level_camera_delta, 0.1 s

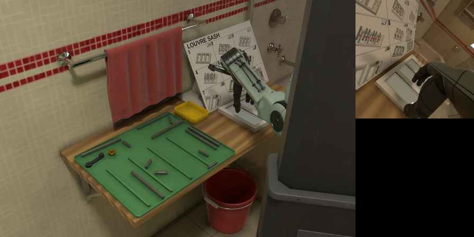R 257 751 1245, 3 100 -2, 67 0 74, 66, tips 19 14 149, 31 99 150, 8 99 150, -13 49 79. Base. Camera 832, 0 55 84, 100 0 0

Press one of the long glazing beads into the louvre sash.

R498498496502498503501t500500500i500500500m500500500r500499499 B500500500
